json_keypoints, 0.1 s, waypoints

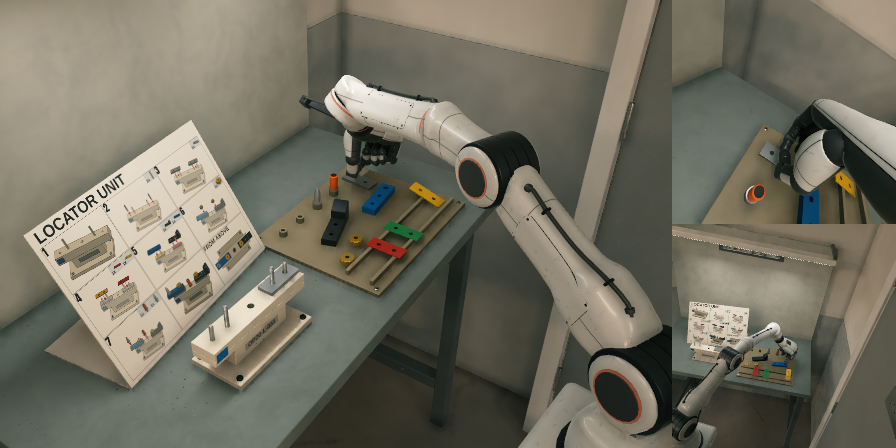R 828 -356 27, 14 1 -99, 13 -99 1, 0, tips 24 59 153, 27 73 156, 9 61 101, -14 57 90, -30 56 81. Camera -33 748 882, 52 -62 -58, -76 -65 0
{"arm": {"points": [811.7, -357.5, 145.9, 827.1, -346.0, 27.0, 829.7, -365.8, 27.1], "thumb": [24.4, 59.2, 153.4], "index": [27.2, 73.4, 156.2], "middle": [8.9, 61.4, 100.6], "ring": [-14.1, 56.8, 89.7], "little": [-29.9, 55.8, 81.1]}}

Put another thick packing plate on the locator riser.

{"arm": {"points": [818.2, -356.6, 143.3, 827.0, -346.3, 23.7, 829.8, -366.1, 23.9], "thumb": [25.1, 57.3, 150.9], "index": [27.2, 75.9, 152.6], "middle": [9.1, 60.8, 99.5], "ring": [-13.9, 57.3, 88.6], "little": [-29.5, 56.6, 79.6]}}
